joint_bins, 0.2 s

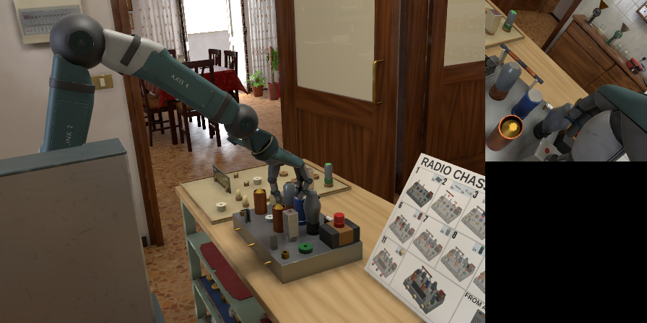R joints 89 9 121 13 0, 83 -499 991, 1 0 -100, 1 -100 0, 36, tips 15 21 124, 21 73 125, 4 72 125. Torso joints 582. Base. Camera -818 -51 1422, 89 -33 -32, -37 -92 -8

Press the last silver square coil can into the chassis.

128 125 126 133 127 98 128 128 128 128 128 128 128 128 128 128 128 128 128
